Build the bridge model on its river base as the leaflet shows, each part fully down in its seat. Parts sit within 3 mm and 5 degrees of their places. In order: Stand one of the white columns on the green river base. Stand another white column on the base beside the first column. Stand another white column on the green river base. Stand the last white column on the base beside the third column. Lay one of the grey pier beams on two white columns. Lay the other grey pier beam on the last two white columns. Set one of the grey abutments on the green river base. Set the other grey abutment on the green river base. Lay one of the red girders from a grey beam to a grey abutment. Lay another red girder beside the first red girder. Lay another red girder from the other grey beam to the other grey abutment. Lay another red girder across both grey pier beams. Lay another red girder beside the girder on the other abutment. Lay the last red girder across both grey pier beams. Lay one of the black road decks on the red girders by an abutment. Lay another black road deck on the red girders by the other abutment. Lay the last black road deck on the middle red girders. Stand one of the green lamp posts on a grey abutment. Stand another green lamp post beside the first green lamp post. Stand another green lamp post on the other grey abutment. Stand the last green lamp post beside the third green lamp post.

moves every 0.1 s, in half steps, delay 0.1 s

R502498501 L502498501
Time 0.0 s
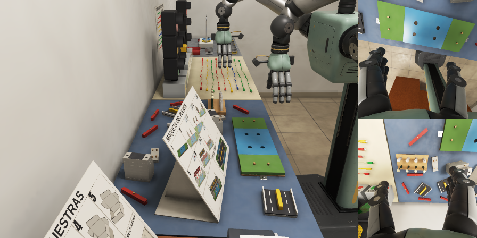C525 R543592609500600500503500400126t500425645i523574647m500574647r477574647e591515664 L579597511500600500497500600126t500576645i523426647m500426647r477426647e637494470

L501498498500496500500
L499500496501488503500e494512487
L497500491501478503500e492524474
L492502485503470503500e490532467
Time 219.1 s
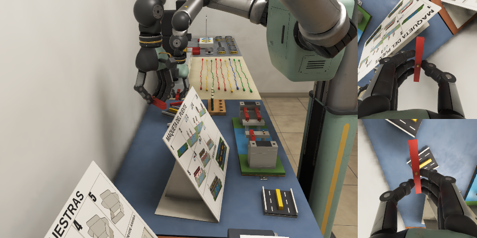C525 R488617560495600501599505491009t500486644i523513647m500513647r477513647e520518622 L475576448499600500417499444009t500515644i523488646m500489646r477489646e542492416

R519498481 L515498506500504500500
R514496488 L507498503500502500500
R509496495
hold
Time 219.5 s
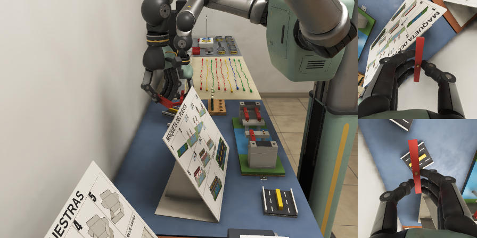C525 R492616556496600501600504492009t500486644i523513647m500513647r477513647e519518619 L478575449500600500415500448009t500515644i523488646m500489646r477489646e544492415

hold
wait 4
L500498502
hold
hold
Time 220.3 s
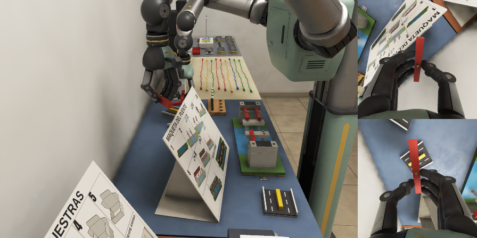C525 R493616555496600501600504492009t500486644i523513647m500513647r477513647e519518619 L478575449500600500415500448009t500515644i523488646m500489646r477489646e543492415

hold
B496500500
Rt500514494m500490496r500491496 B485500500
B469500500
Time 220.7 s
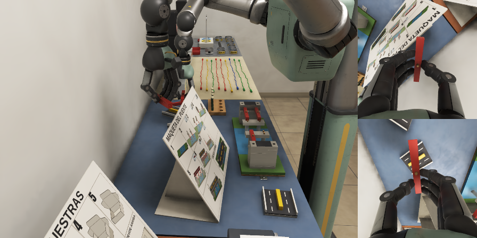C525 R493617555496600501600504492009t500486644i523513647m500513647r477513647e519518619 L478576449501600500415501448009t500515644i523488646m500489646r477489646e544492415

B456500500
B448500500
B447500500
R498502500 B451500500
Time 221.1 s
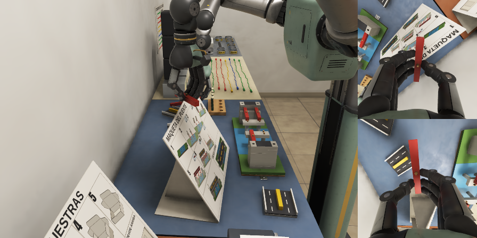C525 R514616556495600501600505492009t500486644i523513647m500513646r477513646e537517620 L500575450500600500415500448009t500515644i523488646m500489646r477489646e562492415

R494504499500500500500 B463500500
L492504501 B478500500
R492504501
hold
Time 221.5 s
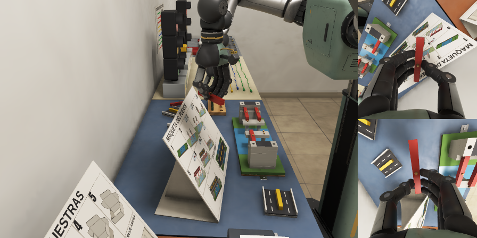C525 R528616556495600501600505492009t500486644i523513647m500513646r477513646e553518620 L514575450500600500415500448009t500515644i523488646m500489646r477489646e577492416

hold
hold
hold
hold
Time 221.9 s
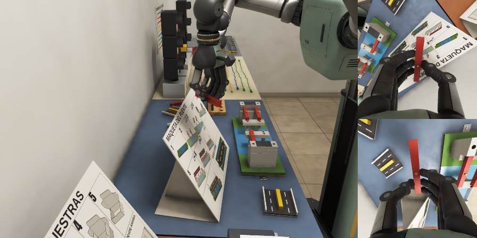C525 R527617556495600501600505492009t500486644i523513647m500513646r477513646e553518620 L512576450501600500415501448009t500515644i523488646m500489646r477489646e578492416

hold
hold
hold
Lt500485494i500509496m500509496r500509496
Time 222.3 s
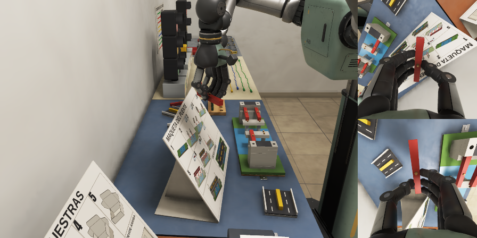C525 R527616556495600501600505492009t500486644i523513647m500513646r477513646e553518620 L513575450500600500415501448009t500515644i523488646m500489646r477489646e578492416

hold
hold
L509500505500502500500
L520506511500504500500
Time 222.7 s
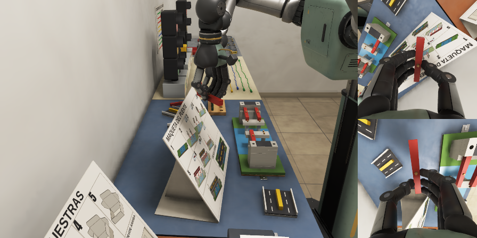C525 R527616556495600501600505492009t500486644i523513647m500513646r477513646e553518620 L513575450500600500415500448009t500515644i523489646m500489646r477489646e578492416

L534510521500508500500
L549516531500514500500
L561520539500518500500
L563520541500518500500
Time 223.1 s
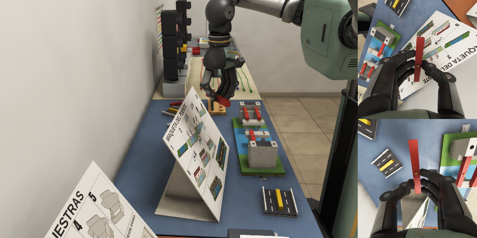C525 R527616556495600501600505492009t500486644i523513647m500513646r477513646e553518620 L521579456500600500411501455009t500515644i523489646m500489646r477489646e580493413

L563520539500518500500
L561522539500518500500e503500495
L559524539500516500500
L559526539500516500500
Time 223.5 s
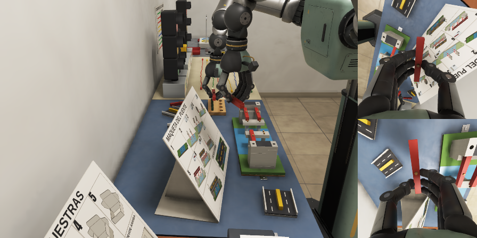C525 R527616556495600501600505492009t500486644i523513647m500513646r477513646e553518620 L534584464500600500405500468009t500515644i523489646m500489646r477489646e582493410

L557532540502518500500
L553540538502516498500
L550544537500516498500
L548546537500516500500
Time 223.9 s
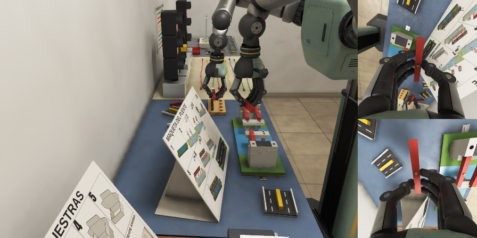C525 R527616556495600501600505492009t500486644i523513647m500513646r477513646e553518620 L546592473500600500402500480009t500515644i523489646m500489646r477489646e580495411

L548546537500516500500e473510522
L550546537500516500500e470510527
L552546536502516500500e466516530
L552546536502516500500
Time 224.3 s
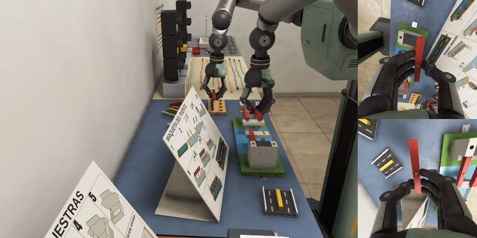C525 R527616556495600501600505492009t500486644i523513647m500513646r477513646e553518620 L556603481500600500400500492009t500515644i523489646m500489646r477489646e573498416

L550548535500514500500
L544550534500514498500
L537554533501514496500
L531560528499510494500
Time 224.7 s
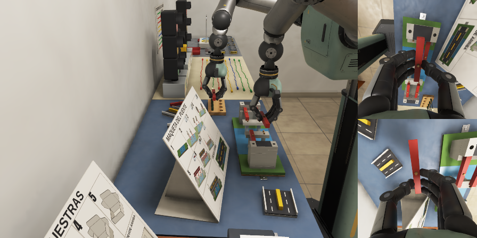C525 R527616556495600501600505492009t500486644i523513647m500513646r477513646e553518620 L566614489501600500400501504009t500515644i523489646m500489646r477489646e564502425

L520562521499506492500e462544542
L512556514499504494500
Ri500489495r500492497 L507544507
L505532503
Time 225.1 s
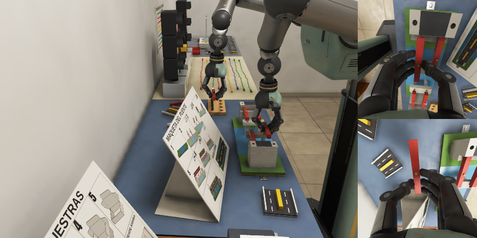C525 R527616557495600501600505492009t500486644i523512647m500513646r477513646e553518620 L570628493506600498401506508009t500515644i523489646m500489646r477489646e555514435

L502520502502500500500
L502508500
hold
hold
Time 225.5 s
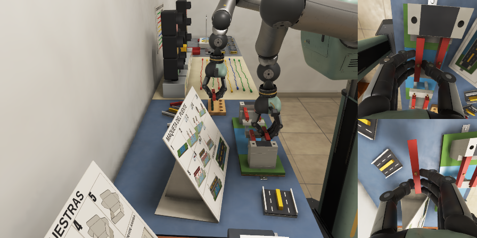C525 R527616556495600501600505492009t500486644i523512646m500513646r477513646e553518620 L570631493507600499401507508009t500515644i523489646m500489646r477489646e554516435

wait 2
L504500497499502504500
L505502495t500484493i500507497m500508497r500507497
L505500495501500504500
hold
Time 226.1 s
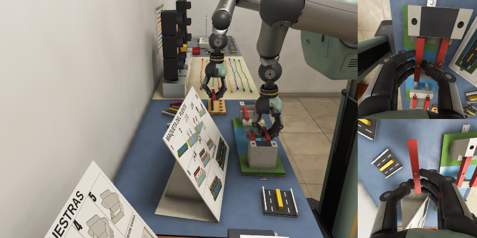C525 R527616557495600501600505492009t500486644i523512646m500513646r477513646e553518620 L570631493505600498401505509009t500515644i523489646m500489646r477489646e554516436

L502502500500500500500
L502504500
L502504500
L502504500
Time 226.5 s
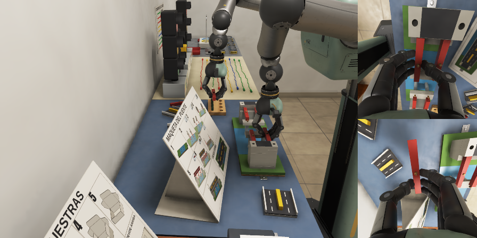C525 R527616557495600501600505492009t500486644i523512646m500513646r477513646e553518620 L570632493504600499400504509009t500515644i523489646m500489646r477489646e554517436

L502506500
L502506502
L502504500
L502504500
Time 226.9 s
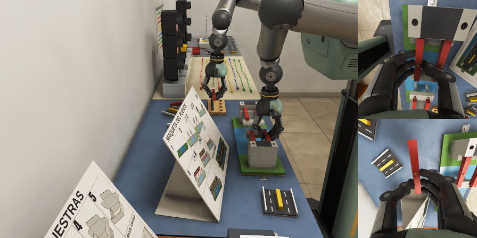C525 R527616557495600501600505492009t500486644i523512646m500513646r477513646e553518620 L571633493504600499400504509009t500515644i523489646m500489646r477489646e553518436

L502504500
L502504500
L502502500
hold
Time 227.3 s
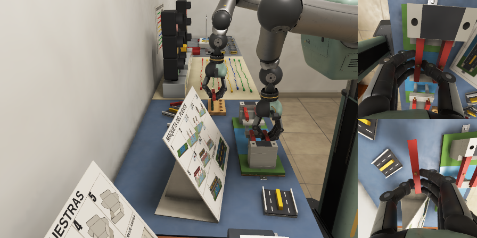C525 R527616557495600501600505492009t500486644i523512646m500513646r477513646e553518620 L570634493504600499400504509009t500515644i523489646m500489646r477489646e553519436

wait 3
Lt500492497i500504499m500504499r500504499
Lt500499500i500501500m500501500r500501500
Lt500501500i500499500m500499500r500499500
hold
Lt500501500i500499500m500499500r500499500
Li500499500m500499500r500499500
Lt500505500i500495500m500494500r500494500
Lt500506500i500494500m500493500r500493500
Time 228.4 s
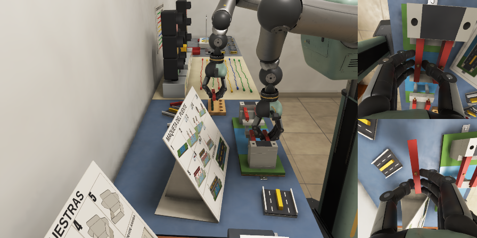C525 R527616557495600501600505492009t500486644i523512646m500513646r477513646e553518620 L570634493504600499400504509013t500517645i523487646m500487647r477487646e553519436

Li500494500
Lt500502500
hold
Lt500499500
hold
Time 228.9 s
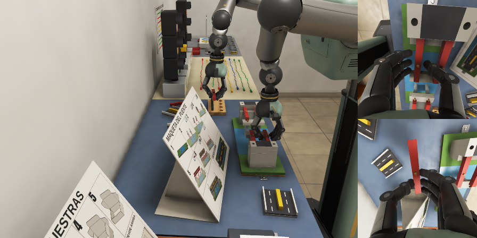C525 R527616557495600501600505492009t500486644i523512646m500513646r477513646e553518620 L571634493504600499400504509024t500522645i523480646m500480647r477480646e553519436

hold
L502494500
L502482500
L502470500
L502462500
L501464494e514468488
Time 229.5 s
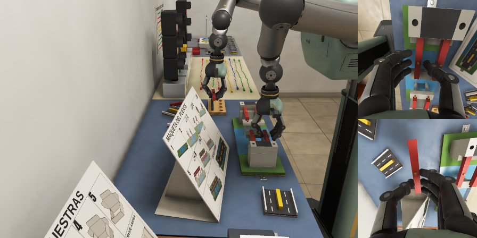C525 R527616557495600501600505492009t500486644i523512646m500513646r477513646e553518620 L570631493504600499400504509024t500522645i523480646m500480647r477480646e554517435

L499472482500500502500
Ri500491496 L499472468501500504500
L499464454501500504500
L497468454501502504500
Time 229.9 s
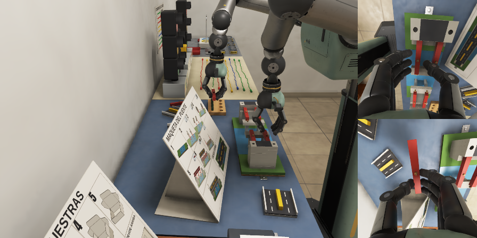C525 R527616557495600501600505492009t500486644i523512646m500513646r477513646e553518620 L570624489502600499400503509024t500522645i523480646m500480647r477480646e558510430

L499482466
L500492476e518512463
L499496480500500500500e515544453
L500496484502502500500e511584444
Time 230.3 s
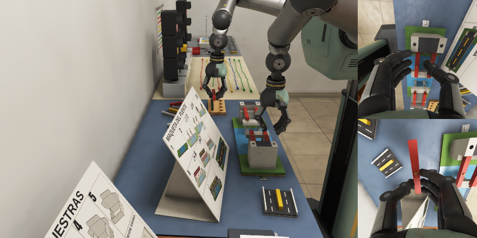C525 R527616556495600501600505492009t500486644i523512646m500513646r477513646e553518620 L569619481501600500400501510024t500522645i523480646m500480647r477480646e565509419

L500496484e513624439
L497498466498500502500e525616441
L495502442498500502500e551566439
R506496497 L495502432498504502500e563514438
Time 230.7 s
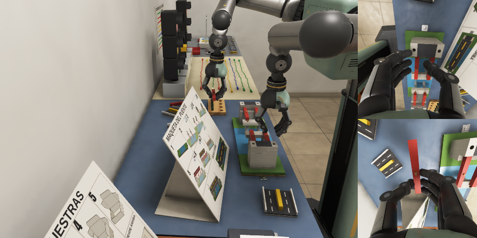C525 R527616556495600501600505492009t500486644i523512646m500513646r477513646e553518620 L569619475501600500401501511024t500522645i523480646m500480647r477480646e570531406

R517498489e498482484 L497502430e566486445
R527498478500500498500e496476474 L495502430500502500500e569476451
R536498468e491488471 L493504430500504500500e572488454
R541498463500500498500 L493502430
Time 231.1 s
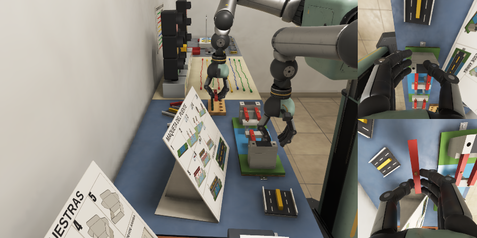C525 R530616554496600501600504492009t500486644i523512646m500513646r477513646e553515617 L567620460500600500401500513024t500522645i523480646m500480647r477480646e585530393

R544500461499500496500 L495504430500502500500
R542498461499500496500 L495510432500504500500
R542498461 L497520440
R542500459500500498500 L496530446
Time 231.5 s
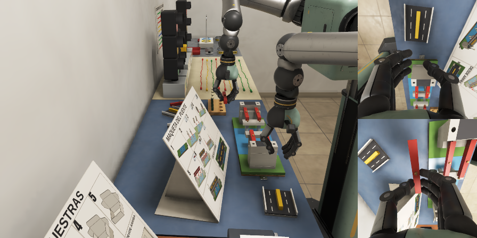C525 R540616544498600501600502492009t500486644i523512646m500513646r477513646e550514609 L566622442500600501401500516024t500522645i523480646m500480647r477480646e605534383

R542500461499500496500 L498540450498500500500
R541502461 L499548456
R536504458 L500554462
R533508454e488502449 L500554472
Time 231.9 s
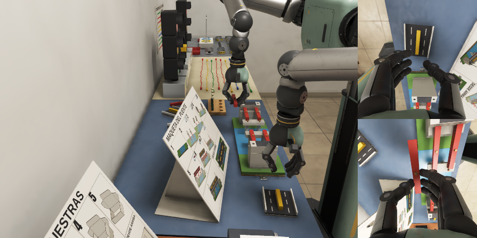C525 R548616536500600501600500492009t500486644i523512646m500513646r477513646e548515602 L565630432501600500401501516024t500522645i523480646m500480647r477480646e610537381

R527512451 L500550486
R525514452500502500500 L502540498
R523514452500502502500 L502528502
R523516454498502502500 L500516502
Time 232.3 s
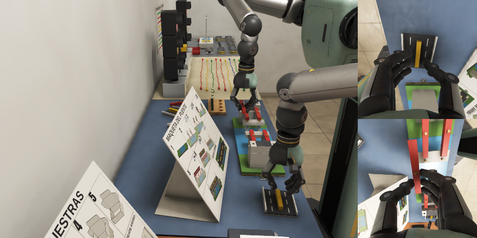C525 R555619523500600501600500491009t500486644i523512646m500513646r477513646e545517587 L565642428501600500401501516024t500522645i523480646m500480647r477480646e611541381

R520520460498502502500 L502506502
R516526473m500489495
R510530486
R505530495
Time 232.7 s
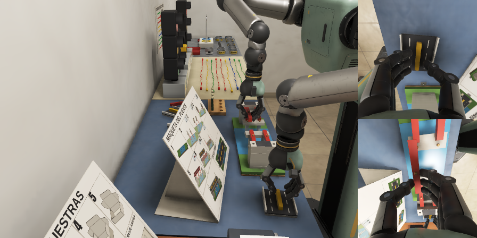C525 R558624516499600501600502490009t500486644i523512646m500512646r477513646e544521579 L565644428500600500401500516024t500522645i523480646m500480647r477480646e610541381

R504524501
R502512502
R500504502
hold
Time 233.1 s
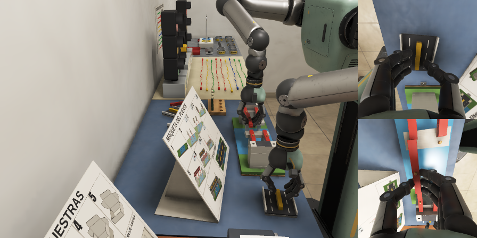C525 R559629515498600501600502490008t500486645i523512646m500512646r477513646e544525578 L565644428500600500401500516024t500522645i523480646m500480647r477480646e610541381

hold
R502498502
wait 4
R503500504
hold
hold
hold
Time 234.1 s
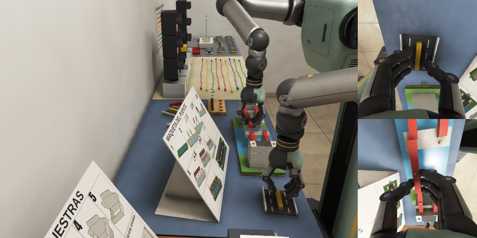C525 R559630515498600501600502490008t500486645i523512646m500512646r477513646e544525578 L565644428500600500401500516024t500522645i523480646m500480647r477480646e610541381

hold
R504500501500502500500
hold
R502500502
R502502502
R502504502
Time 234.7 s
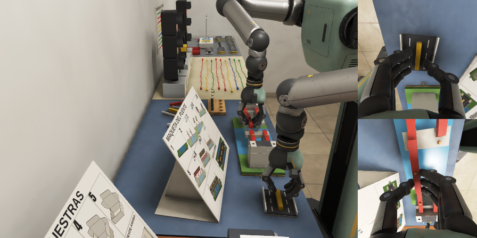C525 R559630515499600501599502489008t500486645i523512646m500512646r477513646e544525578 L565644428500600500401500516024t500522645i523480646m500480647r477480646e610541381

R500504502
R500504502
R502504502
R502504502
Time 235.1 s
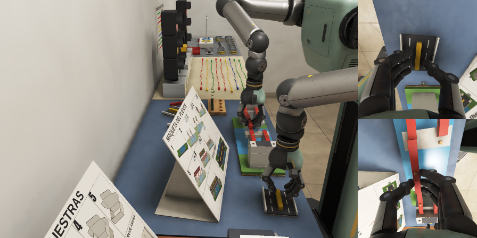C525 R559631515499600501599501489008t500486645i523512646m500512646r477513646e543526577 L565644428500600500401500516024t500522645i523480646m500480647r477480646e610541381

R502504502
R502504502
R502504502
R502504502
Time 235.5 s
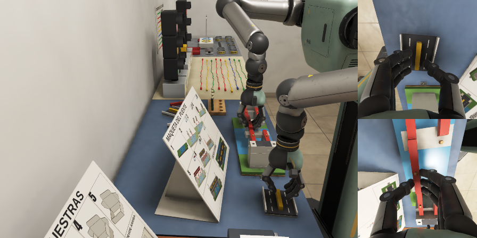C525 R559632515499600501599502489008t500486645i523512646m500512646r477513646e543527577 L565644428500600500401500516024t500522645i523480646m500480647r477480646e610541381

R502504502
R502504502
R503504504
R503504504
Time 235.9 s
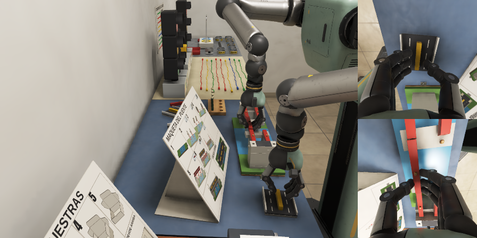C525 R559633515499600501599502489008t500486645i523512646m500512646r477513646e543528577 L565644428500600500401500516024t500522645i523480646m500480647r477480646e610541381

R502504502
R500504502i500492497m500490496r500491497
R500504502
R502504502
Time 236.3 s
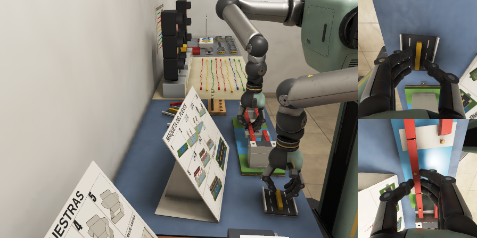C525 R559635515499600501599501489009t500486645i523512646m500512646r477513646e543529577 L565644428500600500401500516024t500522645i523480646m500480647r477480646e610541381

R502506502
L500498502
hold
hold
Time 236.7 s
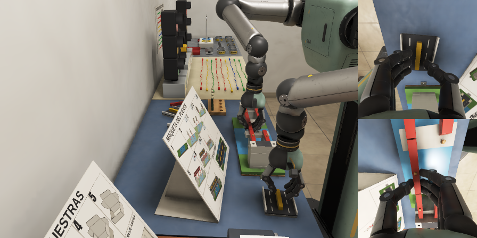C525 R559635515499600500599501490009t500486645i523512646m500512646r477513646e543529577 L565644428500600500401500516024t500522645i523480646m500480647r477480646e610541381

hold
R501502504t500508497i500496499m500495498r500496499
R501498504t500501500i500499500m500499500r500499500
Rt500499500i500501500m500501500r500501500
R502498502e501492494
R502490502t500499500i500501500m500501500r500501500
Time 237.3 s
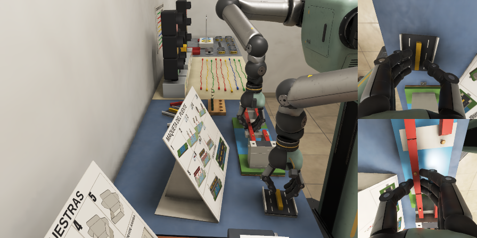C525 R559635515499600501599501489011t500484645i523513646m500513646r477513646e543529577 L565644428500600500401500516024t500522645i523480646m500480647r477480646e610541381

R502478502i500501500m500501500r500501500
R502466502t500495500i500505500m500505500r500505500
R501462504t500494499i500506500m500506500r500506500
R496470515
